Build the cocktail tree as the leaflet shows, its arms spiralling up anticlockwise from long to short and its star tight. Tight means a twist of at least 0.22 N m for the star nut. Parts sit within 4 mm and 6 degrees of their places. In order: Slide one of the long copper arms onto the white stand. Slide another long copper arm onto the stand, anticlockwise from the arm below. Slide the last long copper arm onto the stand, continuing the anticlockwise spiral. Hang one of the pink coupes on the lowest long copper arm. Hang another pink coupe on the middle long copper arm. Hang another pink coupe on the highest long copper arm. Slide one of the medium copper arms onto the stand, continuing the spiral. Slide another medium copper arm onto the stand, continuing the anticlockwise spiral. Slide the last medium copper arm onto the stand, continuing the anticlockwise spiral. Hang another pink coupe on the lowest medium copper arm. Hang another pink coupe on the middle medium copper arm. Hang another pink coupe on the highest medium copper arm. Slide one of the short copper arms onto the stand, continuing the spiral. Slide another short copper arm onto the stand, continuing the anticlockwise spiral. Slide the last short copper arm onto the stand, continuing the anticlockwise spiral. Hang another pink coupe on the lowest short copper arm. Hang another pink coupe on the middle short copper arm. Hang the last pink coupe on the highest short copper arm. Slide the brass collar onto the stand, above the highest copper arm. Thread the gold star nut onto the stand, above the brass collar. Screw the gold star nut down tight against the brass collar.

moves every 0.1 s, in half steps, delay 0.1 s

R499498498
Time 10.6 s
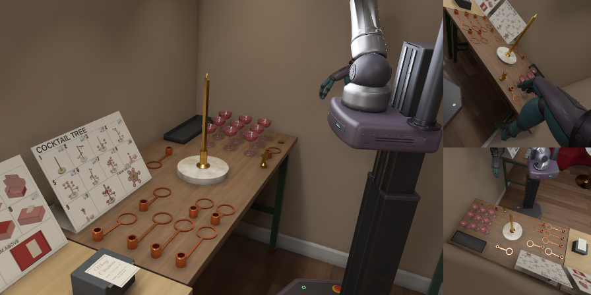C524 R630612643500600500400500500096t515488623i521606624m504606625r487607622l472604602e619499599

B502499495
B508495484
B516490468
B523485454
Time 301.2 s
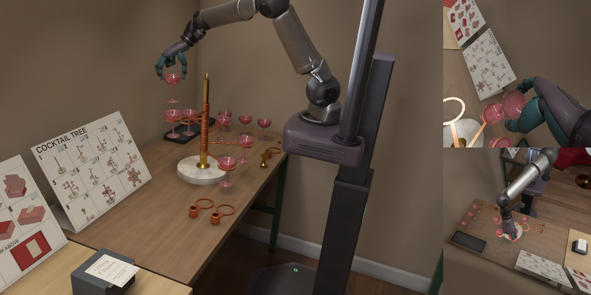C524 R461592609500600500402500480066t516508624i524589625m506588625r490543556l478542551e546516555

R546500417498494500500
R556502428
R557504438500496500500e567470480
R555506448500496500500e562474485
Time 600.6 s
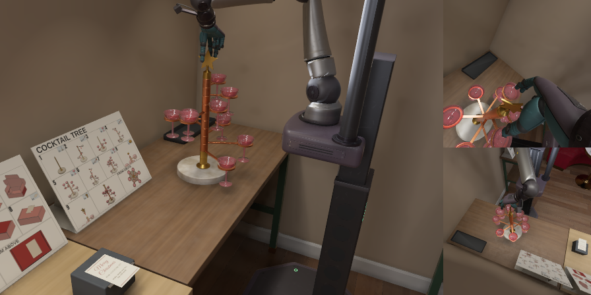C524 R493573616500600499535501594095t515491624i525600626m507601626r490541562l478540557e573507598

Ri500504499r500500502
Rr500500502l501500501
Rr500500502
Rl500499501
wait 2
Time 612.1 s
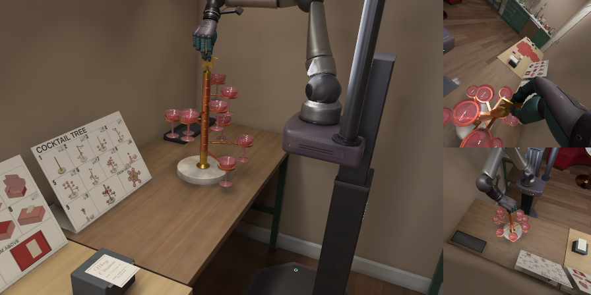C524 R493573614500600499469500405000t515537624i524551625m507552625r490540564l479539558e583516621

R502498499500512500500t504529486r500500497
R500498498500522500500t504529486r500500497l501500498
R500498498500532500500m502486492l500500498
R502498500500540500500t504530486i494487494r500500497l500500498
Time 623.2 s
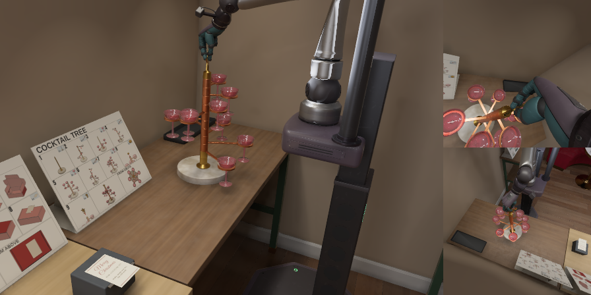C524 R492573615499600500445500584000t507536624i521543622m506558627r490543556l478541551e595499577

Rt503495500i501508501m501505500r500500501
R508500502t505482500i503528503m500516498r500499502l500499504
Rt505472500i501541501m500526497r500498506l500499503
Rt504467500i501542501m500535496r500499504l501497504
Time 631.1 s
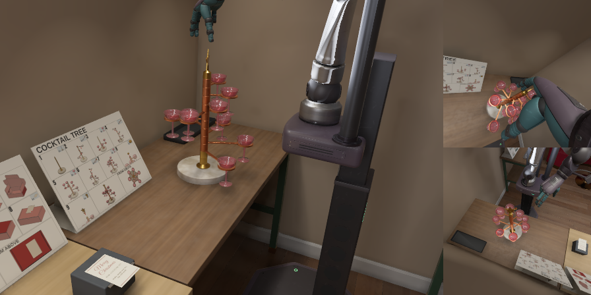C524 R490546562500600500451500587096t515488623i524605624m507606625r490540566l479539559e593500555

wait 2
R503500503
R503500505
hold
R503498505
hold
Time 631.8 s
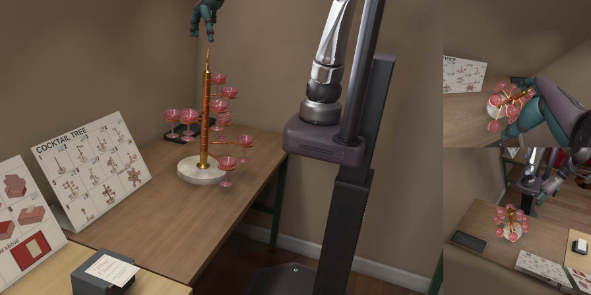C524 R490546562500600499451501587096t515488623i524605624m507606625r490540566l479539559e593500555

hold
hold
hold
hold
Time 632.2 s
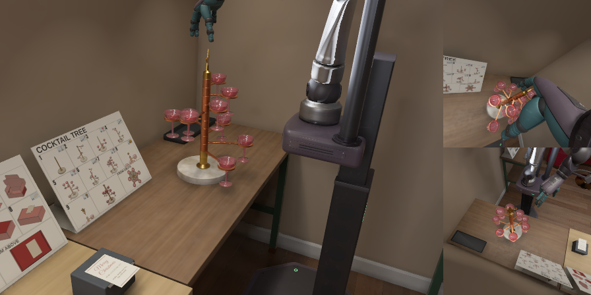C524 R490546563500600499451501587096t515488623i524605624m507606625r490540566l479539559e594500555

hold
hold
hold
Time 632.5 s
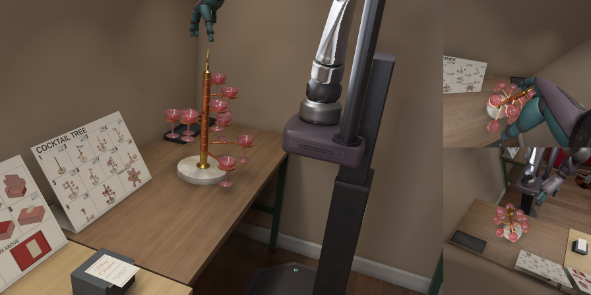C524 R490546563500600499451501587096t515488623i524605624m507606625r490540566l479539559e594500555

hold
hold
hold
hold
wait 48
done
